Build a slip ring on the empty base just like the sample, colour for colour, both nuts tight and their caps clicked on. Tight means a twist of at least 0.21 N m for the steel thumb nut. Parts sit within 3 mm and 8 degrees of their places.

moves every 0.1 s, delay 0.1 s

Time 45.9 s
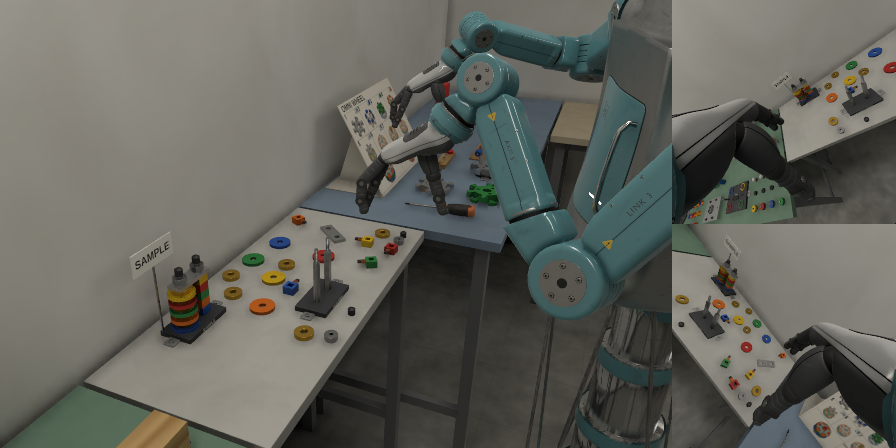C526 R544592572500600500401500516096t515488623i521606624m504606625e638558583 L522590458500600500598500483096t515512623i521394624m504394625e570593408

hold
L500501500
L499503500500501500500
L499507500500503501500
L498513499500505501500
L498518499500508501500
L498522499500510501500
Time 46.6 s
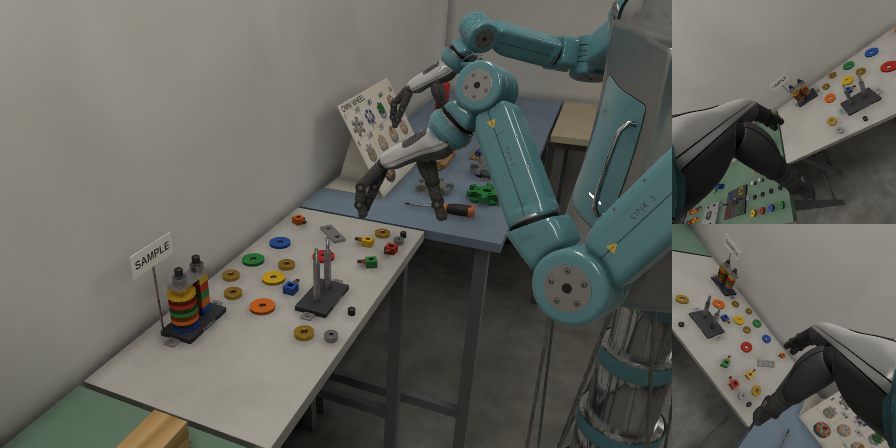C526 R544592572500600500401500516096t515488623i521606624m504606625e638558583 L522593458499600500598501479096t515512623i521394624m504394625e572594406

L499527498501511502500
L501532497502513502500
L504535496503514502500
L508538495503515503500
L512540494504516503500
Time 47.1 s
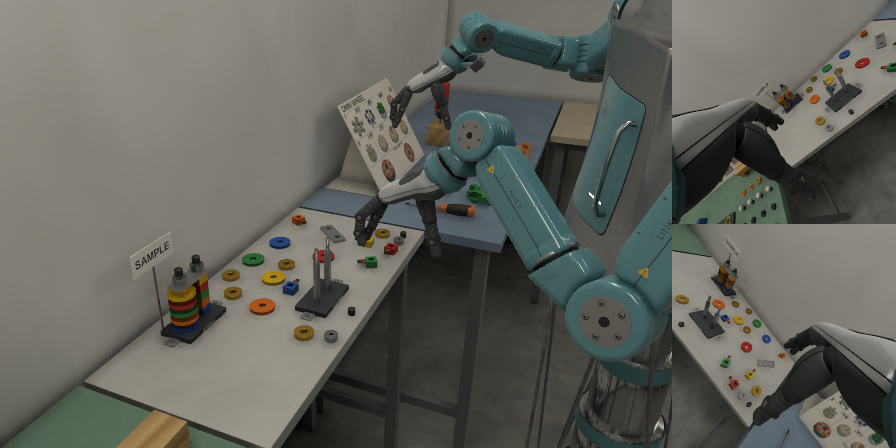C526 R544592572500600500401500516096t515488623i521606624m504606625e638558583 L522608457496600502591504458096t515512623i521394624m504394625e579598394

L517540492506516502500e530503463
L521539490508515502500
L525538487509514503500
L528535484510513504500
L531530481511512504500e531487457
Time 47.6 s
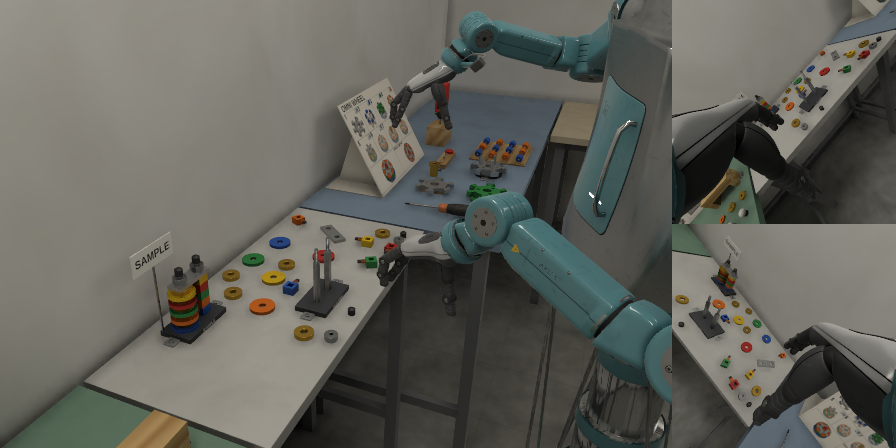C526 R544592572500600500401500516096t515488623i521606624m504606625e638558583 L531629453493599514575514436096t515512623i521394624m504394625e594599373

L532525478511510504500
L532520474511507504500e527478459
L531515471511504505500
L529509468511502505500e521471463
L526504465511500506500
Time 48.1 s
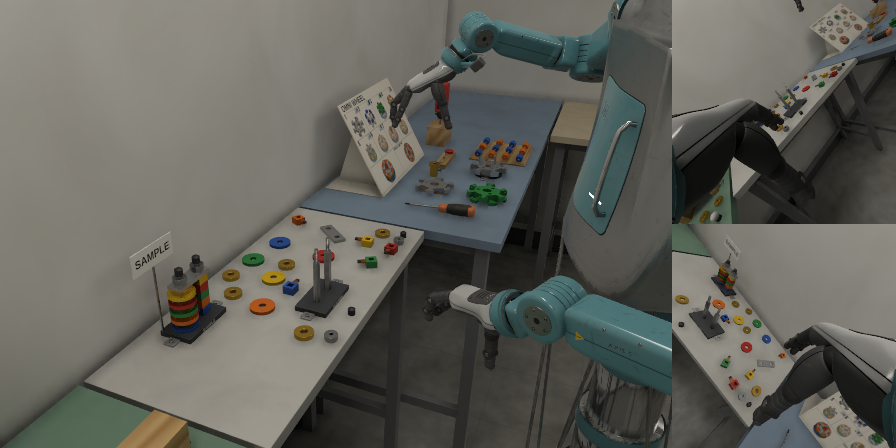C526 R544592572500600500401500516096t515488623i521606624m504606625e638558583 L546640443490594532563531429096t515512623i521394624m504394625e609589352

L522501463509498507500
L518498462507496507500
L515494461506495508500e507469476
L512492461505494508500e501468477
L508492461503492508500e498470481
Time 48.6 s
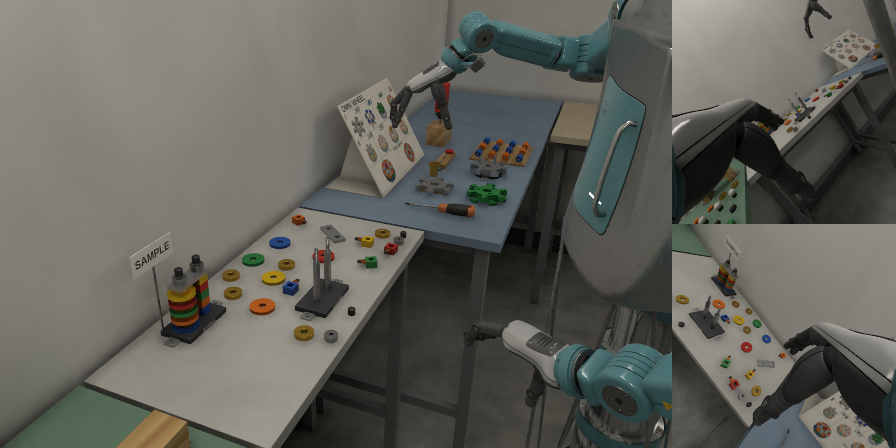C526 R544592572500600500401500516096t515488623i521606624m504606625e638558583 L558640422476585547560551438096t515512623i521394624m504394625e616572335

L505491463502492508500
L504490466501493507500e496476487
L503490470500494507500
L501492473499494506500e494482491
L500493477499495505500
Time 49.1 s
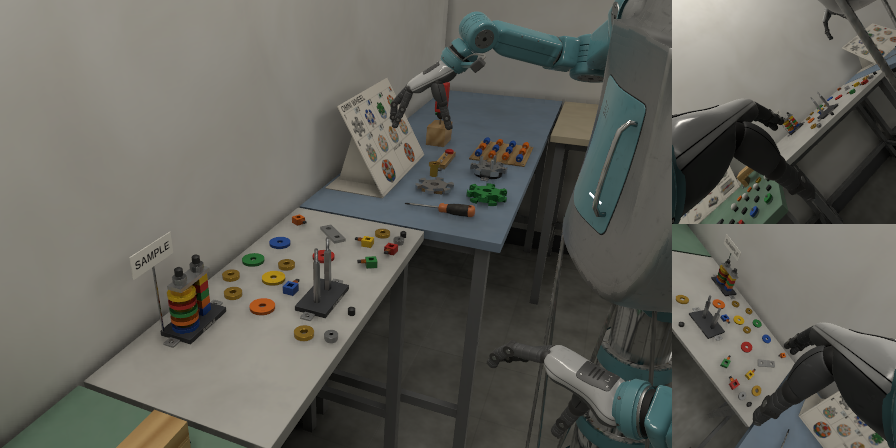C526 R544592572500600500401500516096t515488623i521606624m504606625e638558583 L561635403459579546560561448096t515512623i521394624m504394625e615558327

L500494481499496505500
L500495486499497504500e496492497
L500497491499498502500
hold
hold
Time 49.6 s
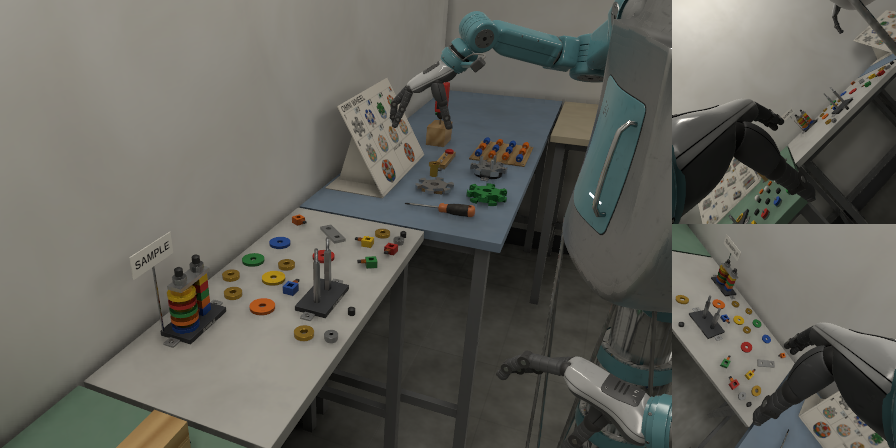C526 R544592572500600500401500516096t515488623i521606624m504606625e638558583 L561632394451577541558564451096t515512623i521394624m504394625e612552325

hold
B501500500
B506498498
L500500500 B516495494
B528493491
B538490488
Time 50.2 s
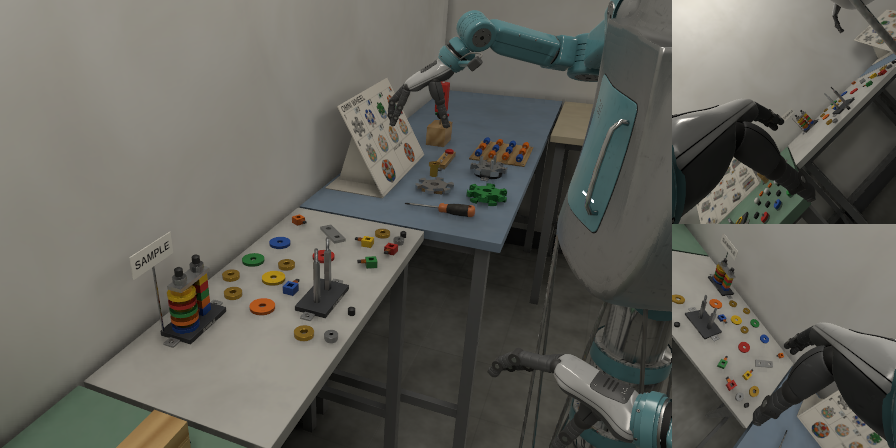C526 R542591575500600500401500517096t515488623i521606624m504606625e636558584 L556632397451576542558565450096t515512623i521394624m504394625e608552326

B547487485
B554485482
B559483480
B561482479
B562482479
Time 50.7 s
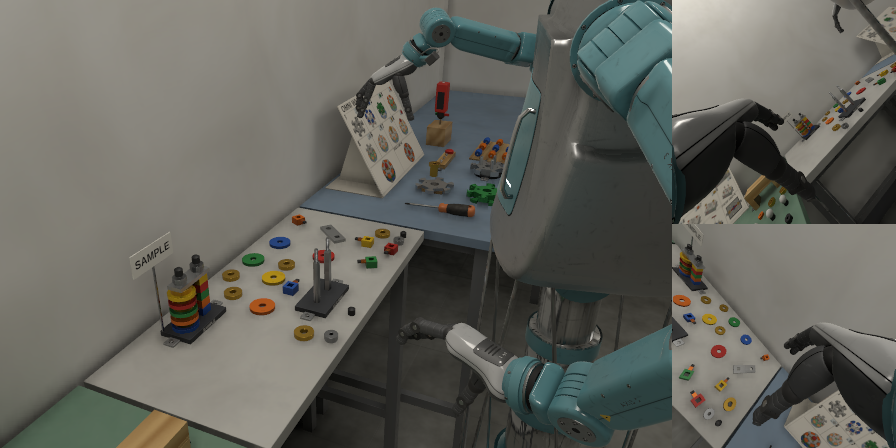C526 R523592593500600500403500523096t515488623i521606624m504606625e619558595 L526632414454577545555564446096t515512623i521394624m504394625e576552339

B562483479
B559484480
B554485482
B548486484
B540489487
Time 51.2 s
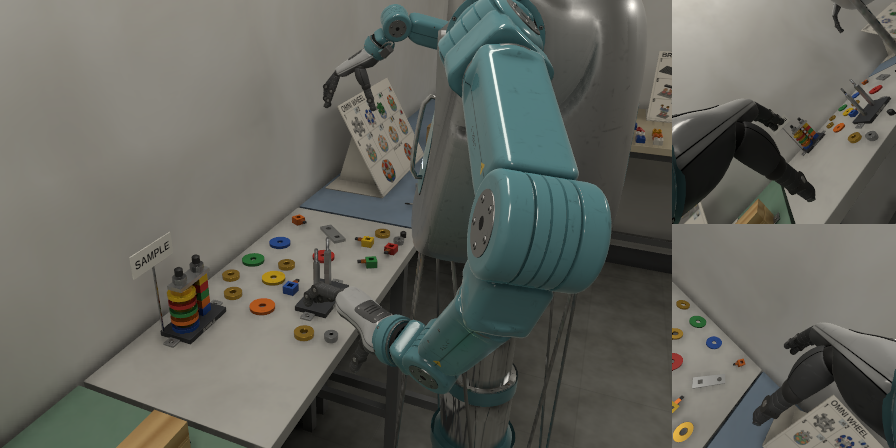C526 R505592614500600500404500530096t515488623i521606624m504606625e600558611 L496632435457577548551564443096t515512623i521394624m504394625e537552359

B530492490
B520495493
B509497497
hold
hold
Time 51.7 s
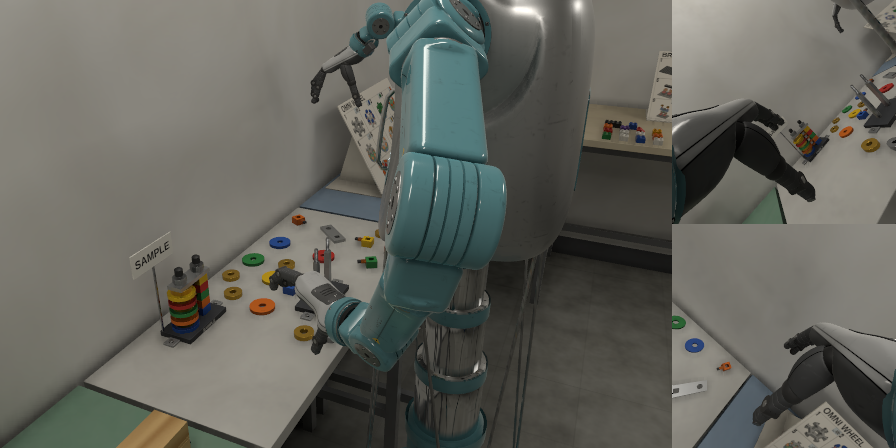C526 R497592625500600500406500533096t515488623i521606624m504606625e591558618 L481632446459577549549564441096t515512623i521394624m504394625e520552369

hold
L499500500
hold
hold
hold
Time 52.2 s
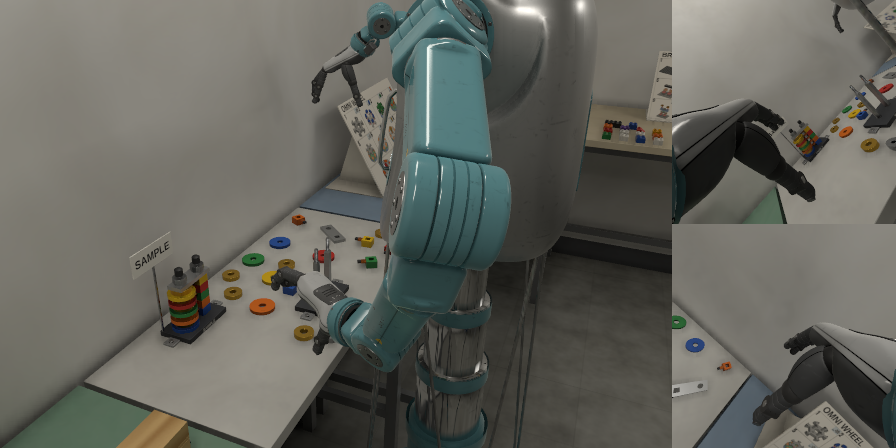C526 R497592624500600500406500533096t515488623i521606624m504606625e591558618 L482632446459577549549564441096t515512623i521394624m504394625e520552368

hold
hold
R500502500 L500501500
R500507500e499508500 L500506500e503507500
R500515500e499517499 L500515500e505515500
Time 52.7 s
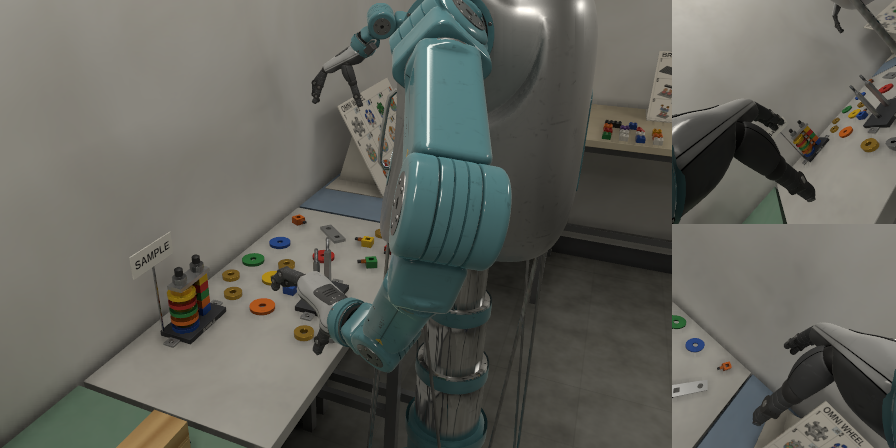C526 R497592624500600500406500533096t515488623i521606624m504606625e591558618 L482632446459577549549564441096t515512623i521394624m504394625e520552368

R500522500e499524498 L500522500e507523501
R500527500e499527497 L500527500e509527502
R500526500e499526498 L500526500e508526502
R500522500e499524499 L500522500e504522501
R500520500e499523500 L500520500e503520500
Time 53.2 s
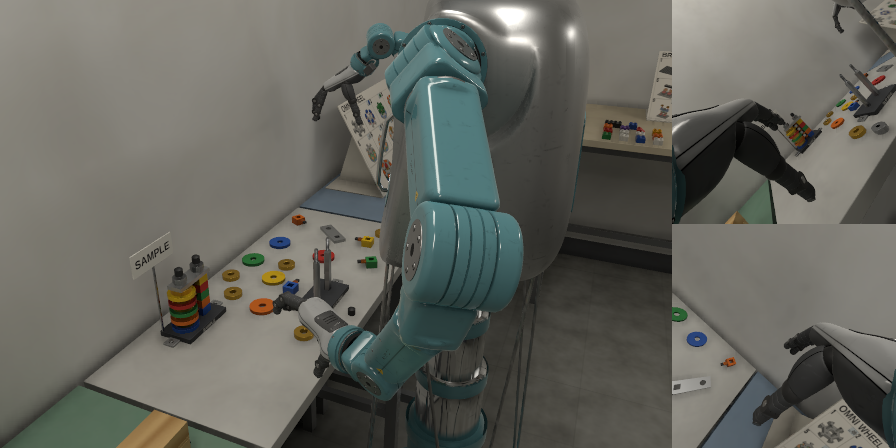C526 R497604624500600500406500533096t515488623i521606624m504606625e591570617 L482644446459577549549564441096t515512623i521394624m504394625e524563369

R500522500e499525499 L500522500e505522501
R500521500e498526499 L500521500e507522501
R500516500e497524500 L500516500e507518500
L500508500e508511500
hold
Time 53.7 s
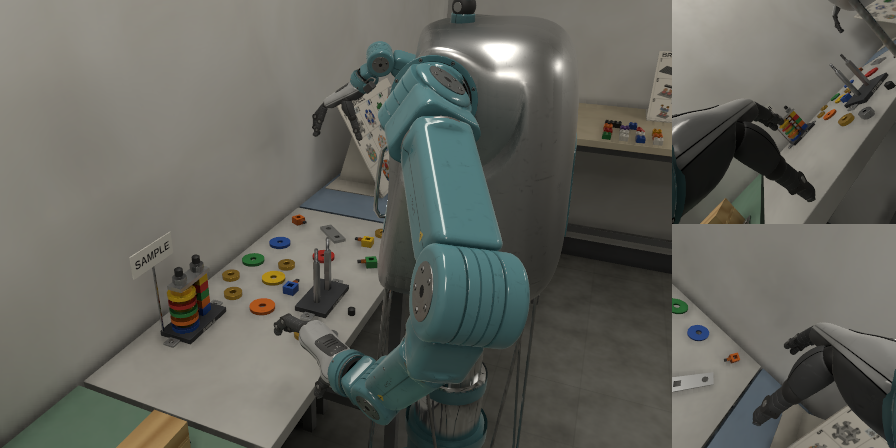C526 R497614624500600500406500533096t515488623i521606624m504606625e591583617 L482654446459577549549564441096t515512623i521394624m504394625e527574369

L500500500
hold
hold
hold
hold
L498500502 B498501500
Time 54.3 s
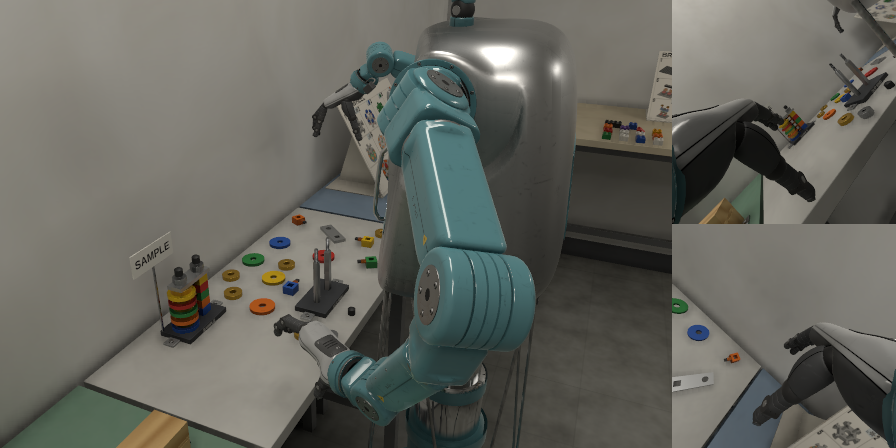C526 R497614624500600500406500533096t515488623i521606624m504606625e590584617 L482654446459577549549564441096t515512623i521394624m504394625e528575369

L496500504 B495502501
L494500506 B493503501
L493500508 B491504501
L491500510 B489505502
L489500510500501500500 B488505502
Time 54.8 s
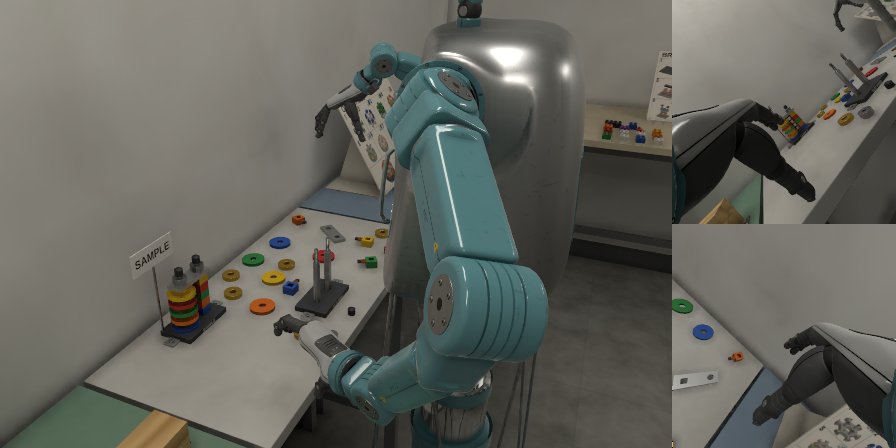C526 R499614621500600500405500533096t515488623i521606624m504606625e592584615 L482654446459577549549564441096t515512623i521394624m504394625e531577368

L489500511 B487506502
L488500512 B486506502
L489500511 B486506502
L490500510 B488506502
L491500510 B489505502
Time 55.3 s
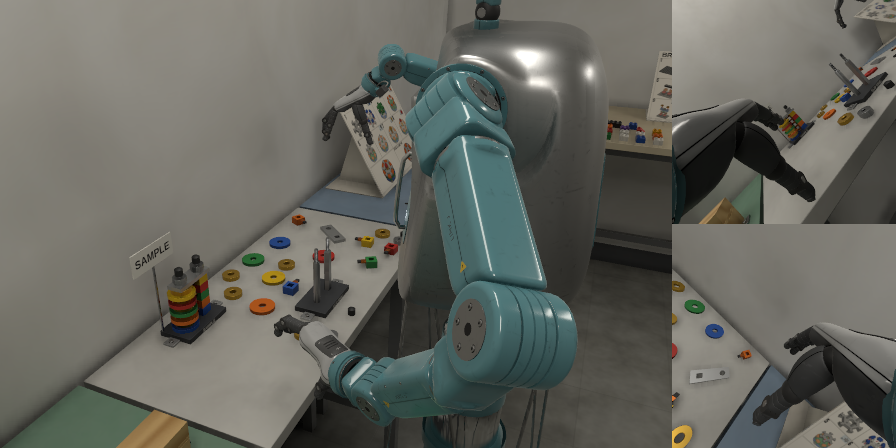C526 R504614615500600500405500532096t515488623i521606624m504606625e597584610 L482654446459577549549564441096t515512623i521394624m504394625e537582364

L491500509 B490504501
L493500507500501500500 B492503501
L496500505 B495502501
L497500502
hold
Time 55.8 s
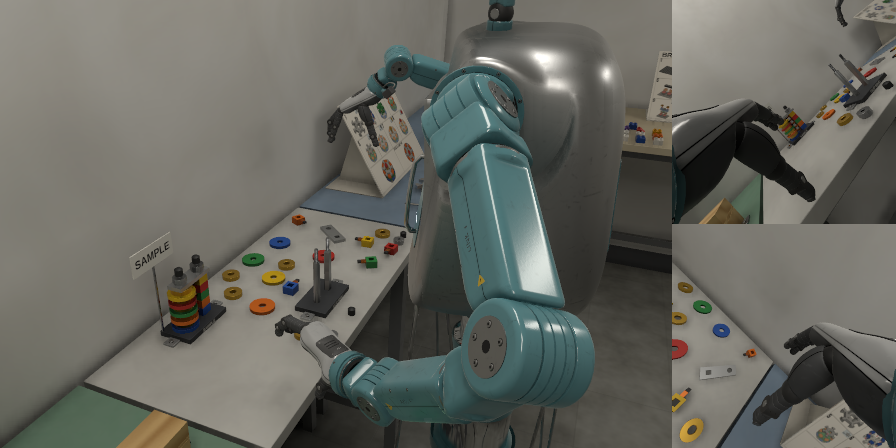C526 R507614612500600500405500531096t515488623i521606624m504606625e600584606 L482654446459577549549564441096t515512623i521394624m504394625e540585362

hold
hold
L500500500
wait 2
R500501500 L500499500
R500505500e499507499 Le500501498
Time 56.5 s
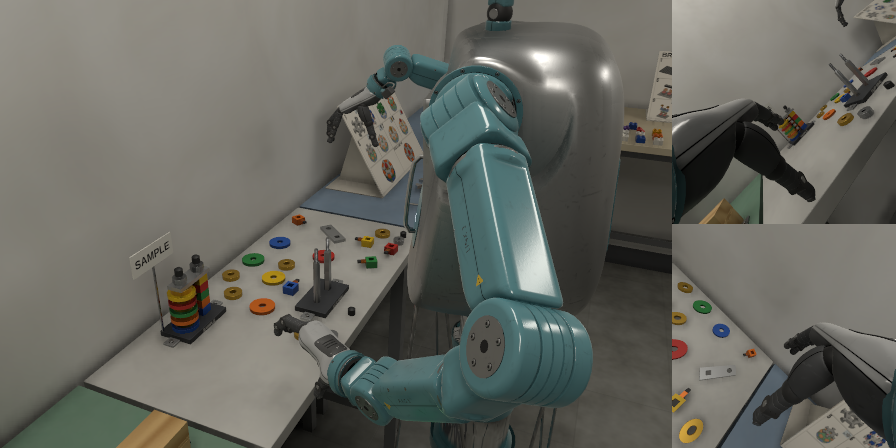C526 R507614612500600500405500531096t515488623i521606624m504606625e600584606 L482654446459577549549564441096t515512623i521394624m504394625e540585362

R500510500e499513499 Le501502497
R500514500e498518499 Le501504496
R500516500e498520499 Le501504495
R500518500e498521499 Le501504495
R500517500e498520499 Le501504496
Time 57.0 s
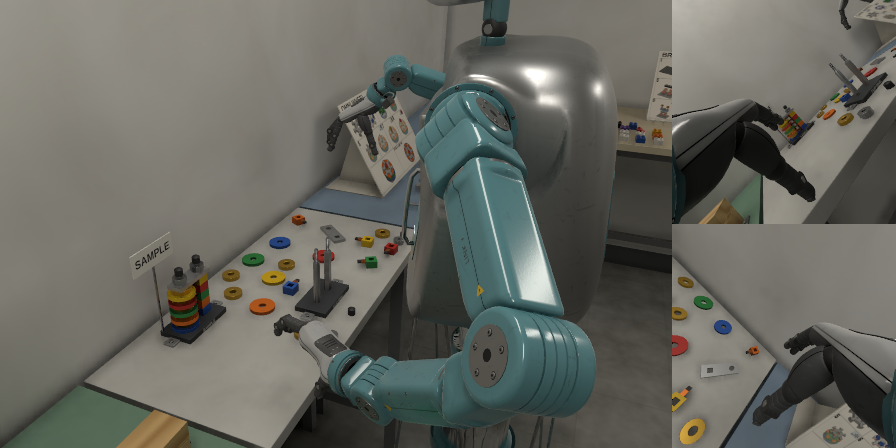C526 R507621612500600500405500531096t515488623i521606624m504606625e600591606 L482654446459577549549564441096t515512623i521394624m504394625e540587361

R500514500e498518498 L500500500e501504497
R500510500e499514498 L500501500e501503498
R500505500
hold
hold
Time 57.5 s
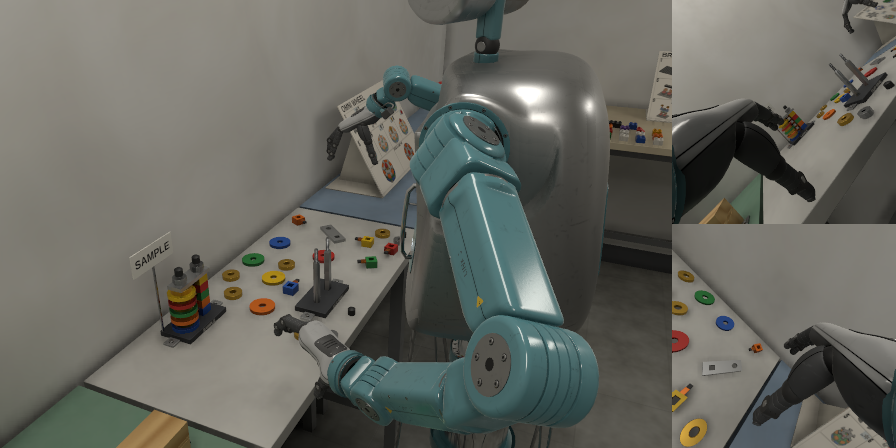C526 R507626612500600500405500531096t515488623i521606624m504606625e599599605 L482654446459577549549564441096t515512623i521394624m504394625e541588359

hold
hold
R496503498500499500500t500503501i500498501m500499500
R492506496500497500500t500510503i500494502m500496501
R486509493500495500500t500504501i500496501m500495500
R480511489500493500500t500509502i500494502m500495500
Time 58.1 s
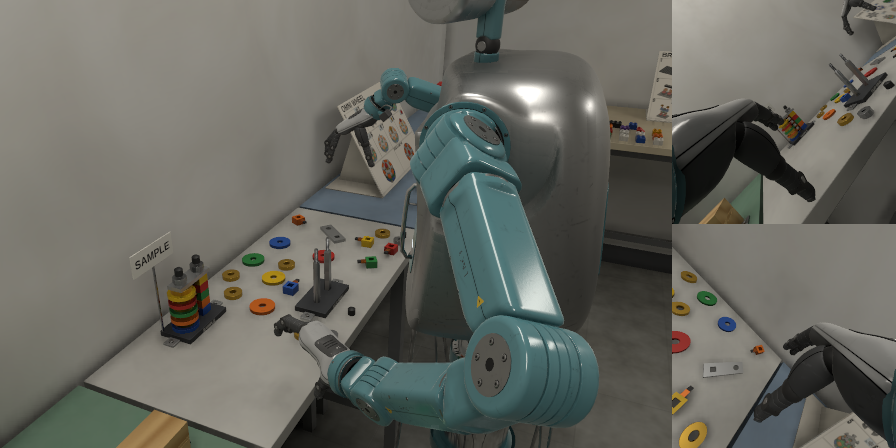C526 R505628611500600500404500529095t515493625i521602625m504604626e598599605 L482654446459577549549564441096t515512623i521394624m504394625e541588359

R474514485500491500500t500499499i500501499m500500499
R470517482500489500500t500502499i500501499m500496500
R468520481500488501500i500499499m500495500
R466522482500488501500t500504500i500496500
R464522482500488501500t500503500i500496500m500495500
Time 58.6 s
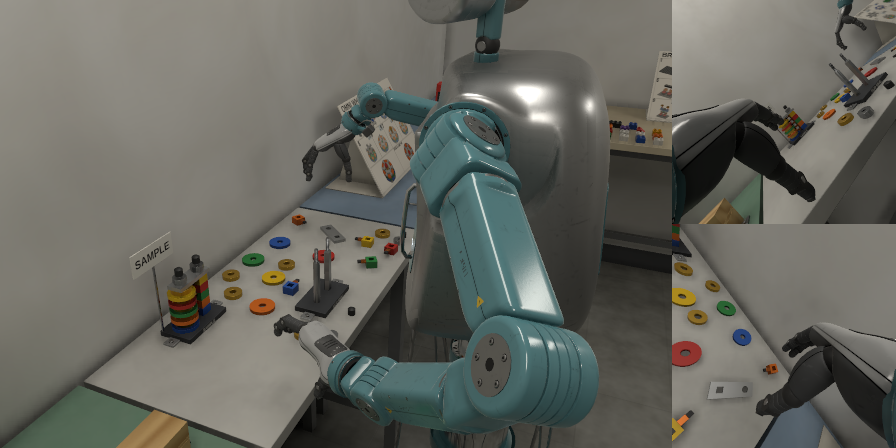C526 R492635604501600500401501513087t515497624i521599626m504598625e586602607 L482654446459577549549564441096t515512623i521394624m504394625e541588359

R463521482500487500500t500505500i500496500m500495500
R463522482500487500500i500497500m500495500
R464522482500488501500t500505500i500496500m500495500
R466522481500489501500m500496500
R470522482500489501500i500497500
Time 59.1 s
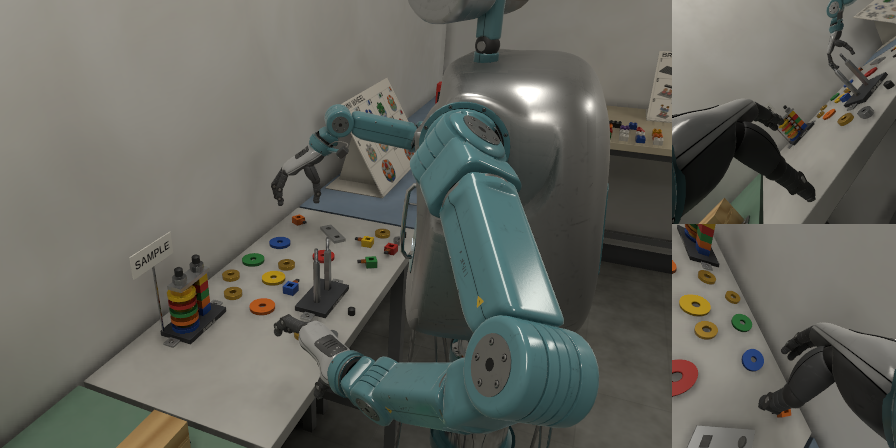C526 R471648593501600500401501488072t515504624i521591626m504590625e567610601 L482654446459577549549564441096t515512623i521394624m504394625e541588359

R476523486500491501500t500506500i500498500m500498500
R483524490500494500500t500511500i500494500m500496500
R489523495500497500500t500501500i500501500m500499500
R494520498500498501500t500495500i500500499m500501500
R498515500i500501500
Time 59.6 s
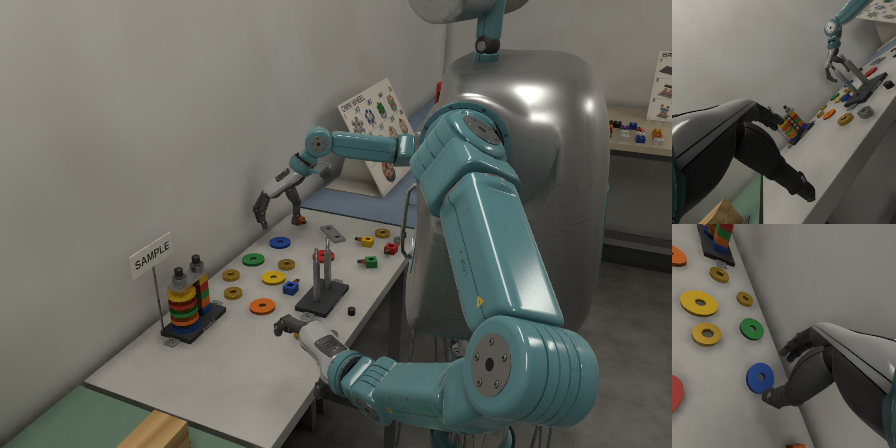C526 R461660588501600500403501476062t515511625i521588626m504586625e555614595 L482654446459577549549564441096t515512623i521394624m504394625e541588359

R500511500
R500506500500500500500t500499500
hold
R500500500
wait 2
R500501500
R500503499
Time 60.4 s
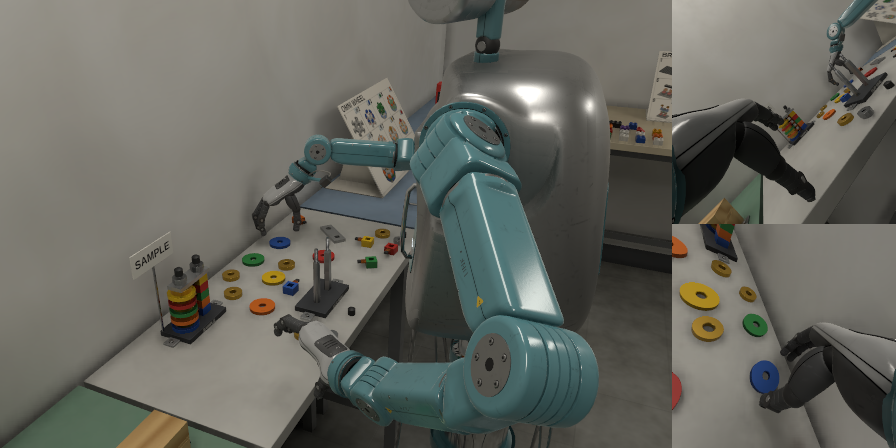C526 R461664587500600500403500475068t515505625i521588626m504588625e555616593 L482654446459577549549564441096t515512623i521394624m504394625e541588359

R501505497
R501505497
R500505497500500501500
R500505498
R500506498
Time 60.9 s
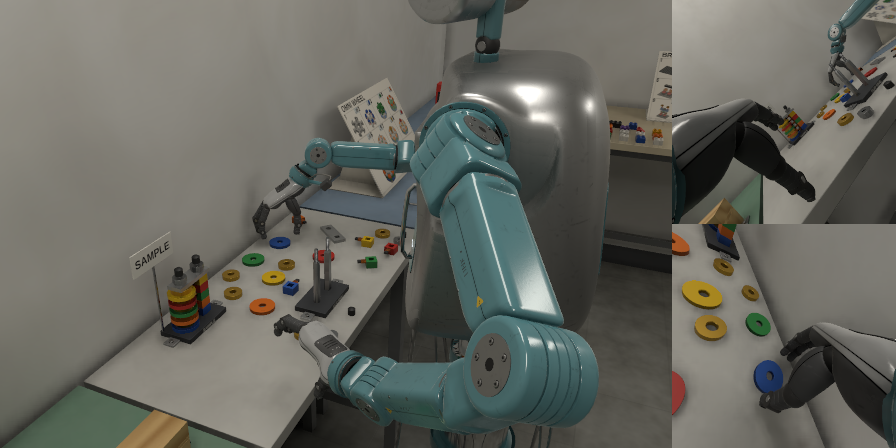C526 R461666586500600500403500475068t515505625i521588626m504588625e556617593 L482654446459577549549564441096t515512623i521394624m504394625e541588359

R500506499
R500506500
R500506500
R500505500
R501505500
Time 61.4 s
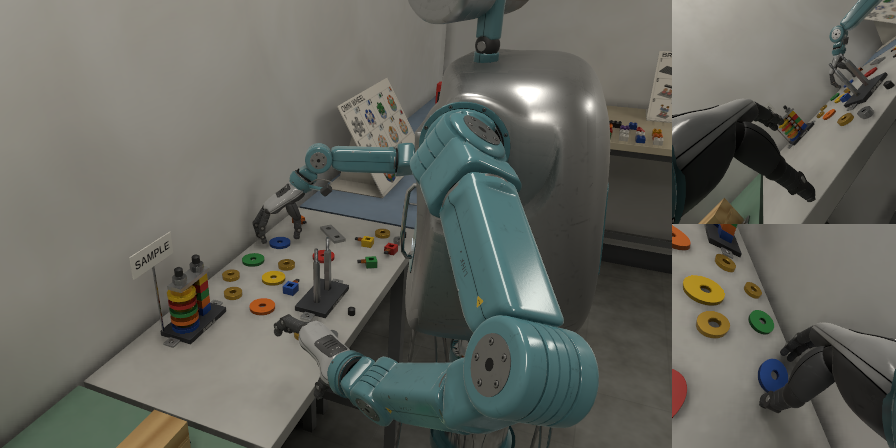C526 R461669586499600500403499475068t515505625i521588626m504588625e556617592 L482654446459577549549564441096t515512623i521394624m504394625e541588359

hold
R500502500
R499501500
R499502500
hold
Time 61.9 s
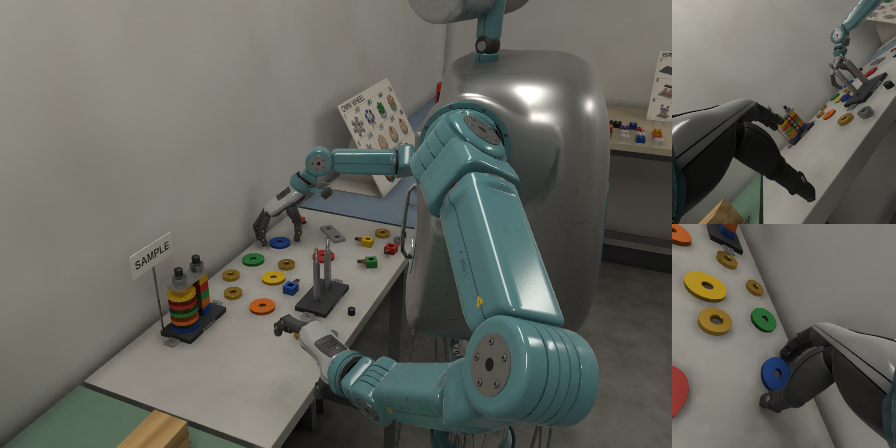C526 R461671586499600500403499475068t515505625i521588626m504588625e556618591 L482654446459577549549564441096t515512623i521394624m504394625e541588359

R500501500
R500501500
hold
R501501500
R501502499
hold
R500500500
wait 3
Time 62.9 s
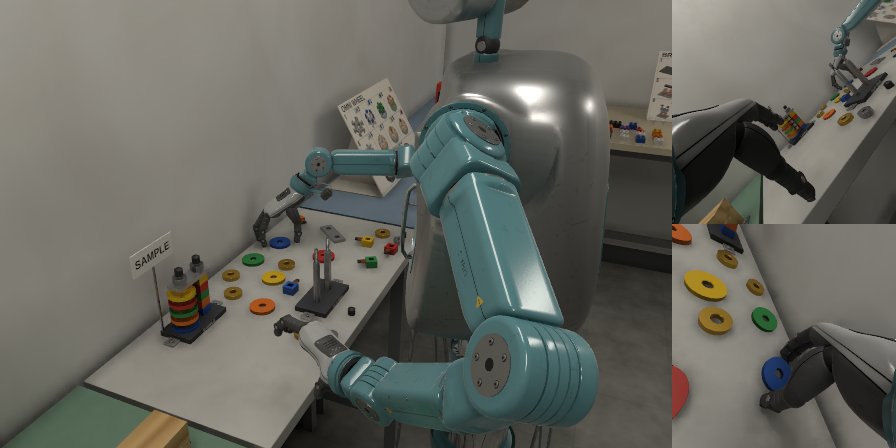C526 R461671586499600500403499475068t515505624i521588626m504588625e555618591 L482654446459577549549564441096t515512623i521394624m504394625e541588359

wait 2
Rt500503500i500498500m500496500
Rt500505500i500496500m500495500
R500501500m500495500
R500502500t500504500i500496500m500495500
Rt500504500i500496500m500495500
Ri500496500m500495500
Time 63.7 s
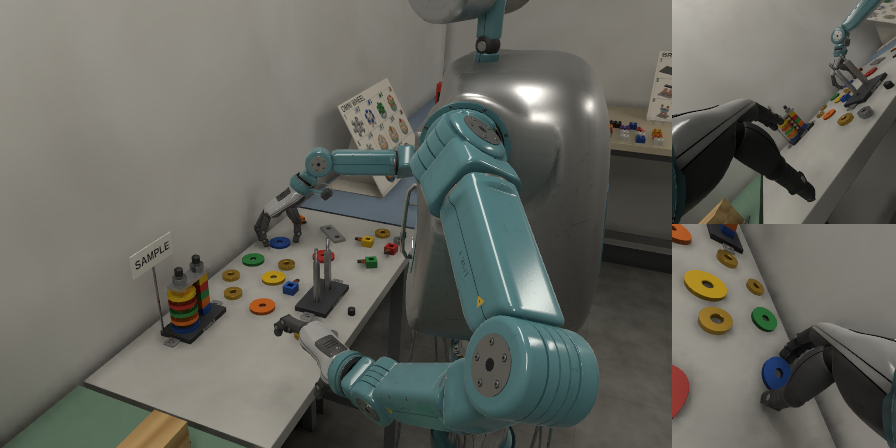C526 R461671586499600500403499475059t515508624i521583626m504582625e556618591 L482654446459577549549564441096t515512623i521394624m504394625e541588359

Rt500505500i500496500m500495500
Ri500495500m500495500
Rt500505500i500495500m500495500
Rt500505500i500494500m500495500
Rt500501500i500494500m499500500
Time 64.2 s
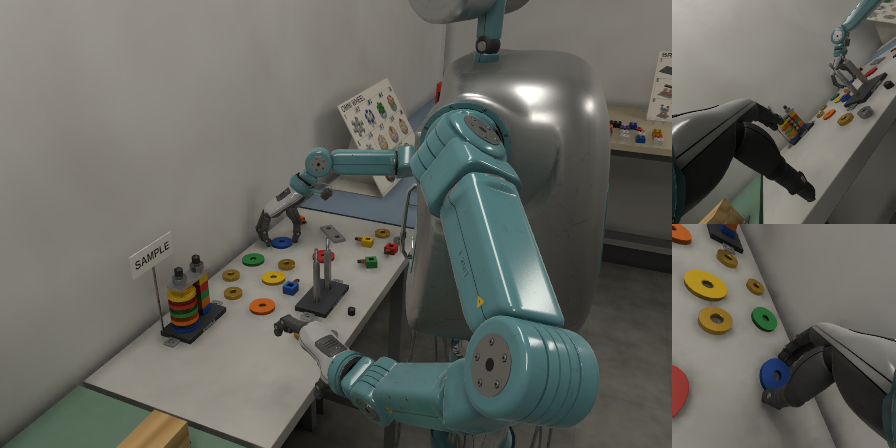C526 R461671586499600500403499475050t515511624i521576626m504575626e555618591 L482654446459577549549564441096t515512623i521394624m504394625e541588359

Rt500502500i500498500m500499500
Rt500508499i500497499m500498499
Rt501513499i500494498m500496499
R500501500t501516499i500492499m500495499
Ri500492499
Ri500491499m500494499
R500501500
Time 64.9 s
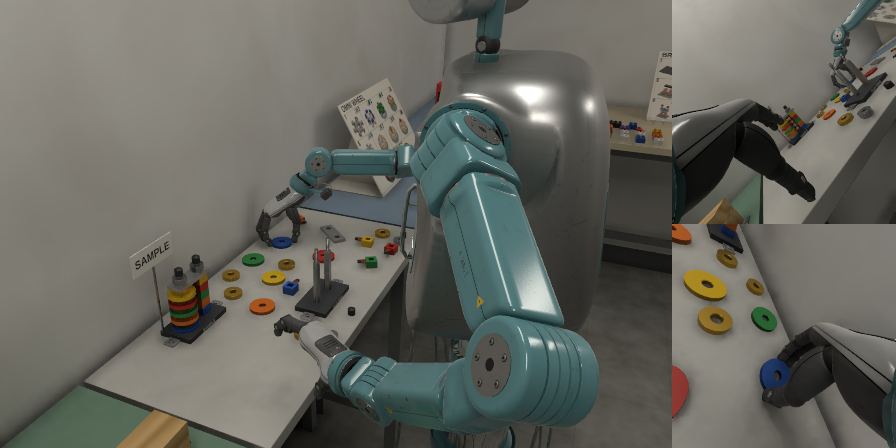C526 R461671586499600500403499475047t515512625i521574626m504574625e555618591 L482654446459577549549564441096t515512623i521394624m504394625e541588359

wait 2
R501499500
R501497500
R501494500
R501491500
R500490500
R499490500
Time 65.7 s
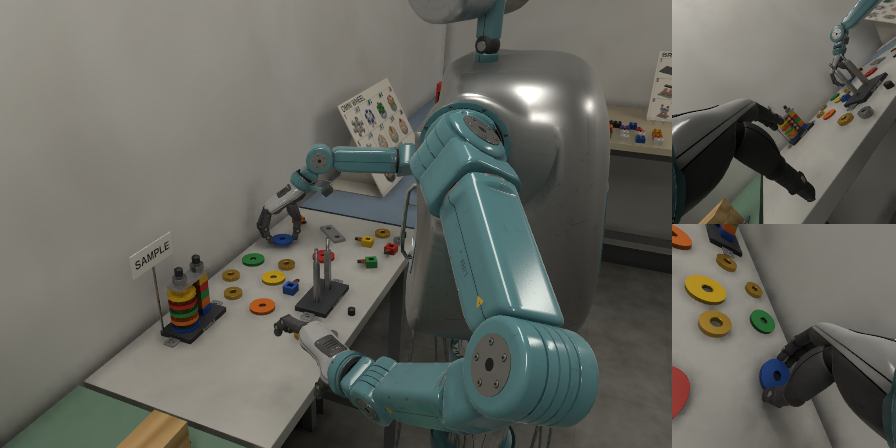C526 R461669586499600500403499475047t515512625i522573626m504574625e556617592 L482654446459577549549564441096t515512623i521394624m504394625e541588359

R499490500
R499491500
R500493500
R500496500
hold
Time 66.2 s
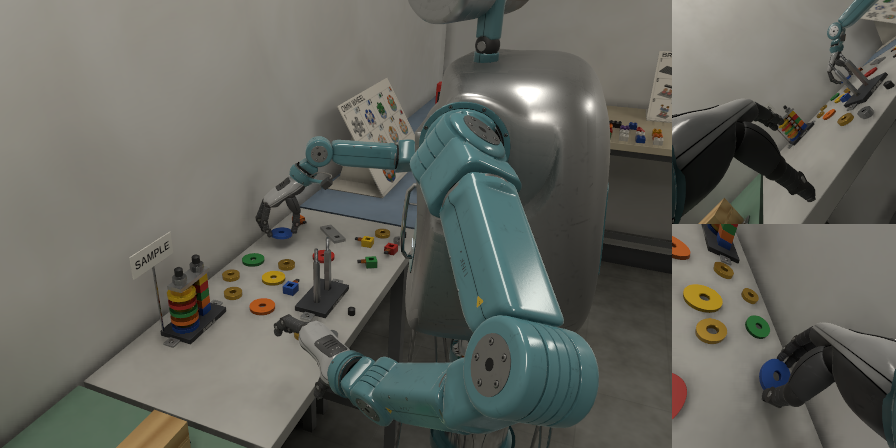C526 R461664586499600500403499475047t515512625i522573626m504574625e556616593 L482654446459577549549564441096t515512623i521394624m504394625e541588359

hold
hold
R501496497
R502491494500501500500
R503485489500502500500
R504481485499503500500
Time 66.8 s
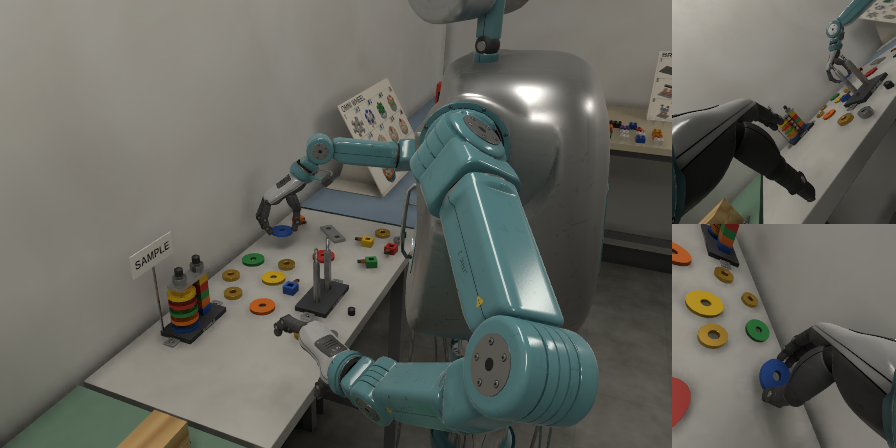C526 R462662584499600500403499476047t515512625i522573626m504574625e556616593 L482654446459577549549564441096t515512623i521394624m504394625e541588359

R506475481499503500500
R507469478500503500500
R509467474500504500500
R511468469500505500500
R511473466500506500500
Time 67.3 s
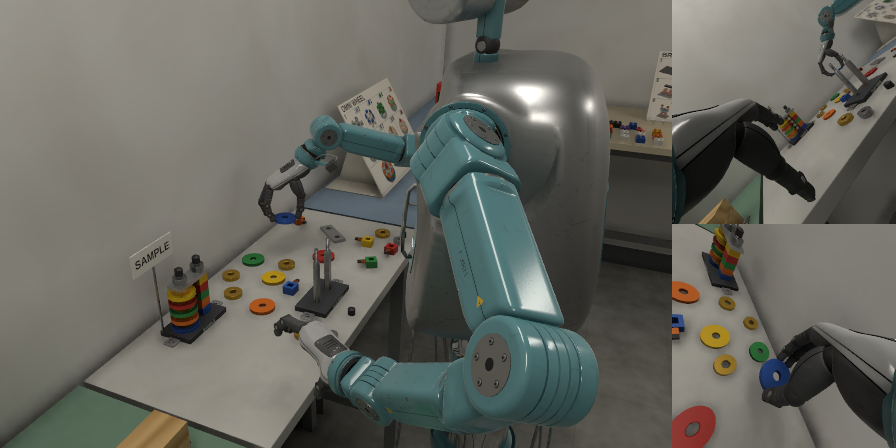C526 R465647573499600500402499483047t515512625i522573626m504574625e558616594 L482654446459577549549564441096t515512623i521394624m504394625e541588359

R509478464500506500500t500515498i499492498m501495498
R509484462499506500500
R511487461499506499500
R514487460500506499500
R515486459500506500500
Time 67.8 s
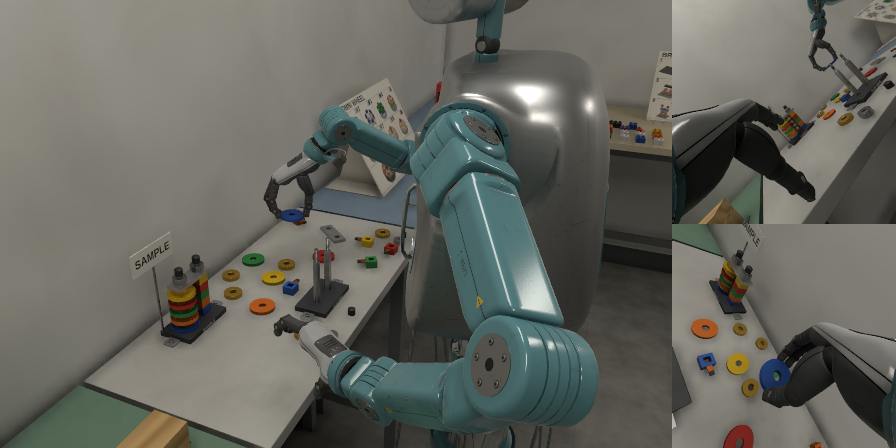C526 R471637553499600499400499494047t515512625i521573625m504574625e554620588 L482654446459577549549564441096t515512623i521394624m504394625e541588359

R514488458500506500500
R513489458500506500500t501512499i500492499m500494500
R514492458500506500500t501507499i500494499m500495500
R499500502500500500500t500496502i500503502m500501502
Rt499499502i500501502m500498501
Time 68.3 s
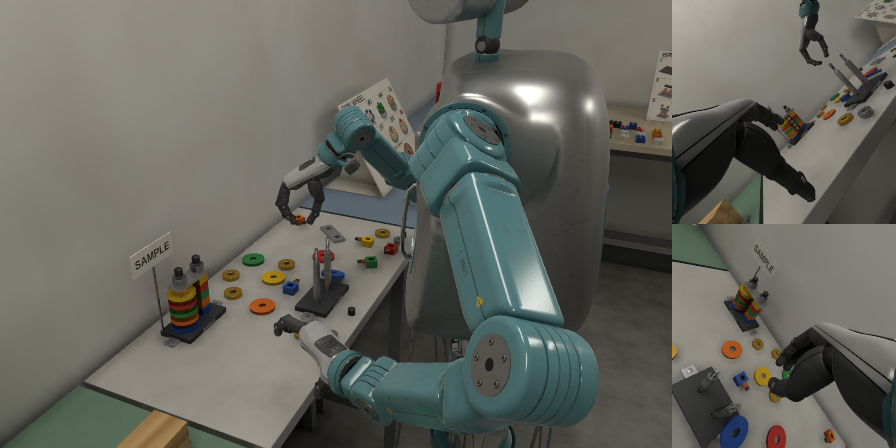C526 R478631532498600500400498504020t516529623i521562623m505566624e546625575 L482654446459577549549564441096t515512623i521394624m504394625e541588359

Rt499500501i500500501m500497501
R500501500t500505500i500495500m500495500
Rt500506500i500495500m500495500
Rt500505500i500496500m500495500
Rt500505500i500495500m500495500
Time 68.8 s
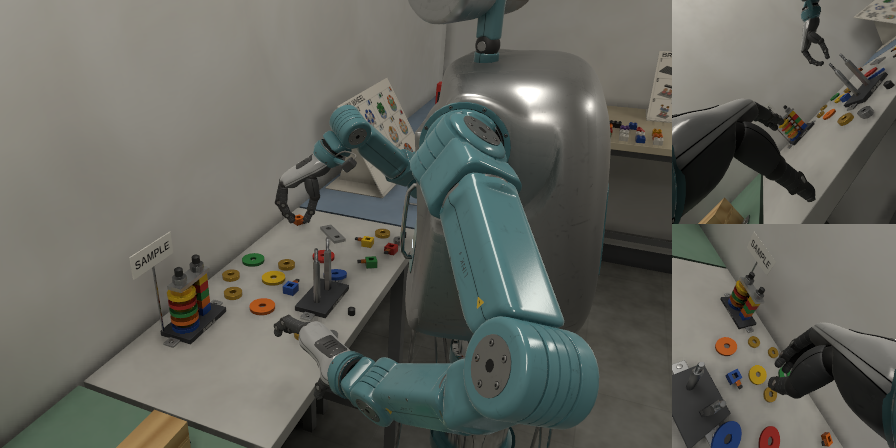C526 R476632538498600500400498502015t515531625i521561625m505561625e548624578 L482654446459577549549564441096t515512623i521394624m504394625e541588359

Rt500505500i500495500m500495500
Rt500505500i500495500m500495500
Rt500505500i500495500m500495500
Rt500505500i500495500m500495500
R501501502t500495500i500507500m500507500
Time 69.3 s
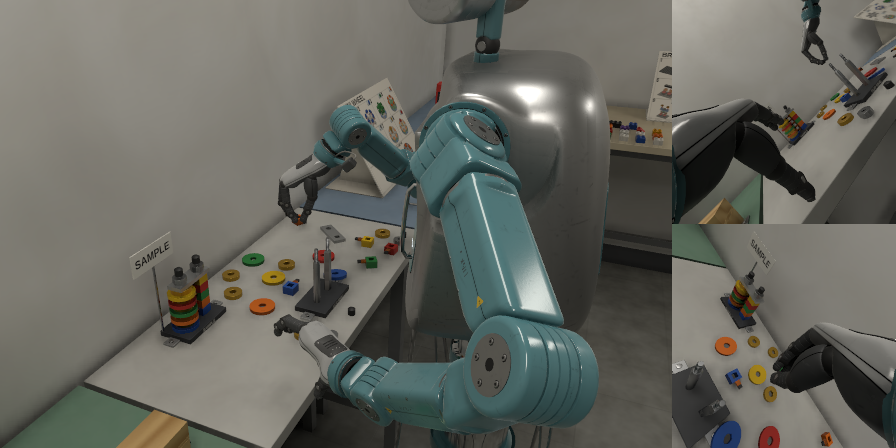C526 R476633538498600500400498502001t515538625i521554626m505554626e548624578 L482654446459577549549564441096t515512623i521394624m504394625e541588359

R504502504500501500500t500488500i500516501m500514500
R508505508500502500500t500497500i500505500m500504500
R512509513500503499500t500496500i500504500m500504500
R515512518500504499500t500498500i500501499m500502500
R520516522500505499500t500491500i500508500m500509500
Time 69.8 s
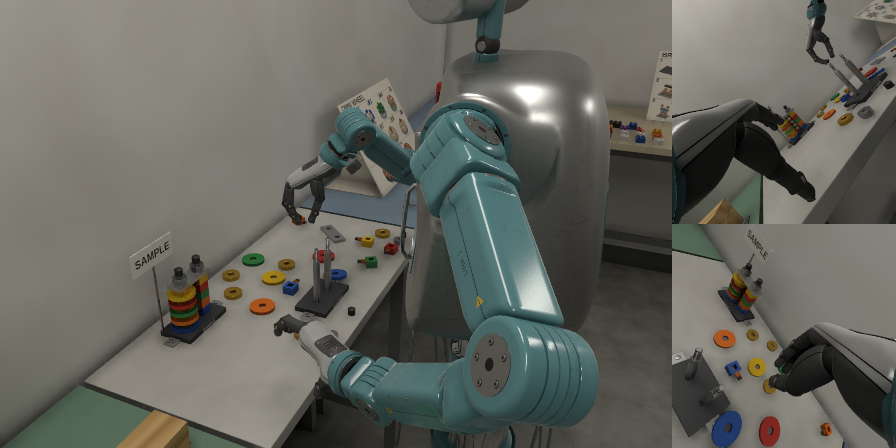C526 R480635543499600500400499505015t516532625i521562626m505562626e553625580 L482654446459577549549564441096t515512623i521394624m504394625e541588359

R524520522498506499500t500498500i500502500m500502500
R525526519496506498500t500494500i500505500m500505500
R523531511493506498500t500498500i500502500m500502500
R519534500491505498500t500492500i500508500m500508500
R514534493491504498500t500488500i500512500m500512500
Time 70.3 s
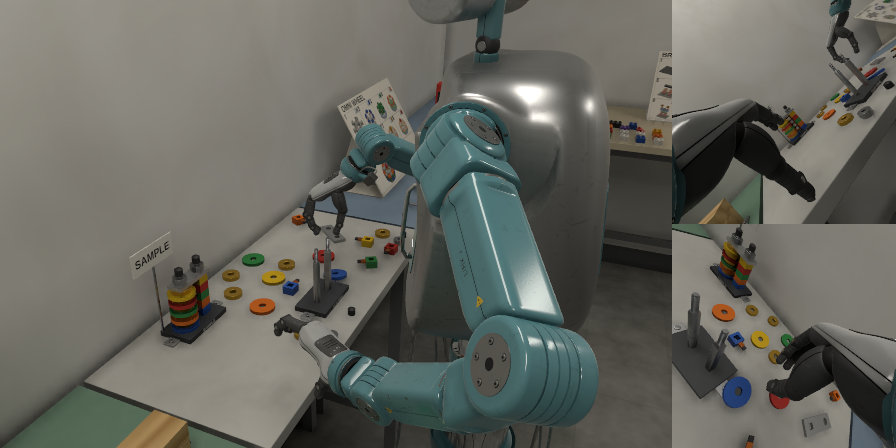C526 R492648551501600492401503515030t515525625i521569626m504569626e573625586 L482654446459577549549564441096t515512623i521394624m504394625e541588359

R509531492493503498500t500484500i500516500m500516500
R505527493495502499500t500486500i500514500m500514500
R501522493
R500517494
R500512495
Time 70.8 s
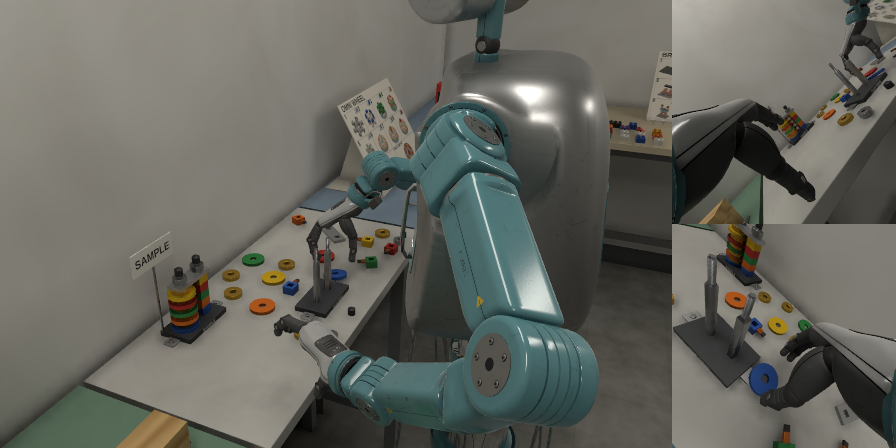C526 R495662547503598483402506519066t515507625i521588626m504588626e583627582 L482654446459577549549564441096t515512623i521394624m504394625e541588359

R500508498
R500503499
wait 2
R500500500
R500501499
R500503498500501500500
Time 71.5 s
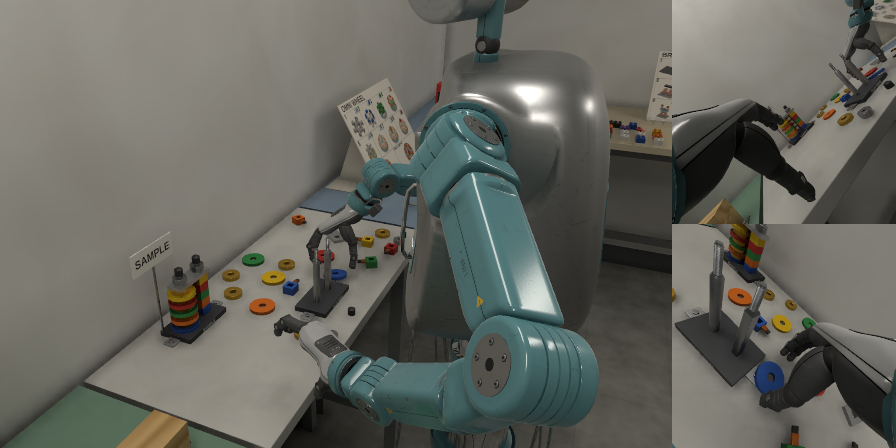C526 R495665546503598483402506519068t515506625i521588626m504588626e584627580 L482654446459577549549564441096t515512623i521394624m504394625e541588359

R501504498
R501505498
R500505498
R500505498
R500505498
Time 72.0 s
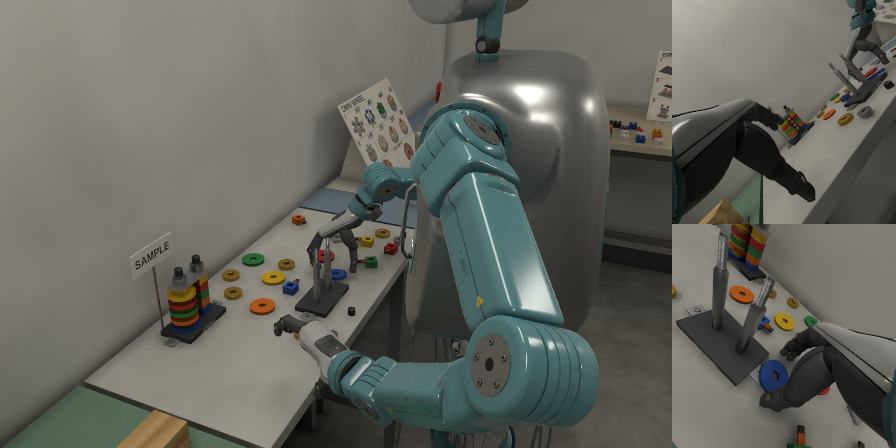C526 R495667545503598483402506520068t515506625i521588626m504588626e584628579 L482654446459577549549564441096t515512623i521394624m504394625e541588359

R500504499
R499503500
R500503500500500499500
hold
R500502500
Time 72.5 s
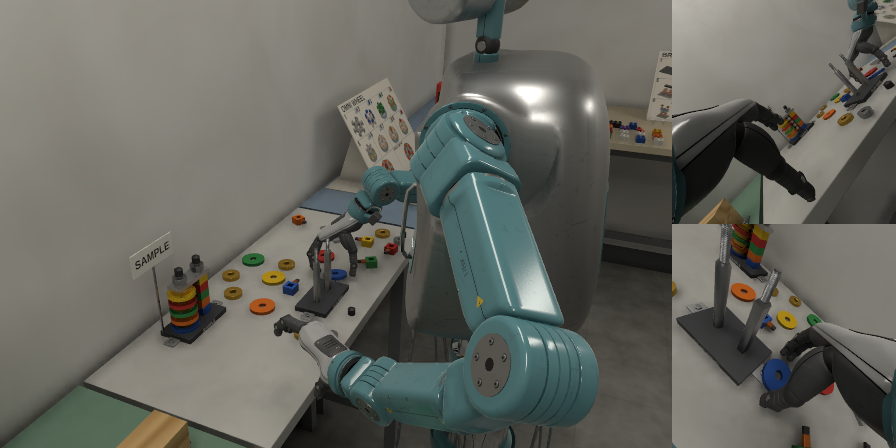C526 R496669544503598483402507520068t515506625i521588626m504588626e584629578 L482654446459577549549564441096t515512623i521394624m504394625e541588359

hold
R501501500
hold
hold
R500501500
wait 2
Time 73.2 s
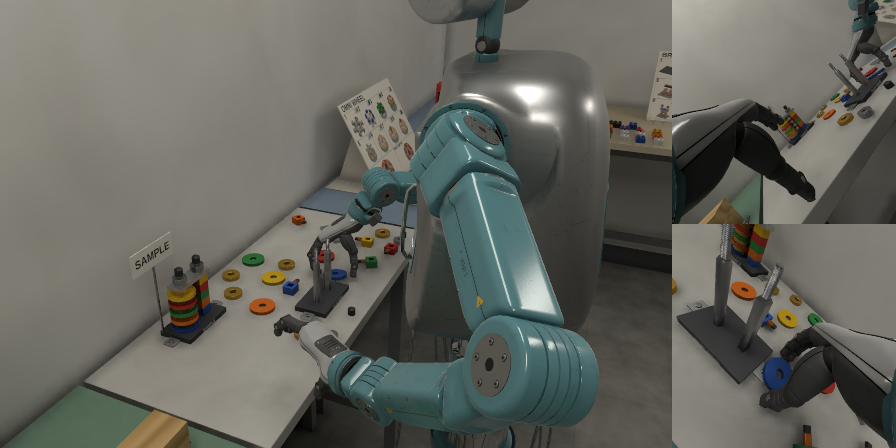C526 R496670544503598483402507520068t515506625i521588626m504588626e584629578 L482654446459577549549564441096t515512623i521394624m504394625e541588359

R501500500500500501500
R501501499500501503500t500501500m500498500
R501501499501501503500i500501500m500499500
R500501499501500503500t500504500i500499500m500498500
Rt500504500
Rt500504500i500498500
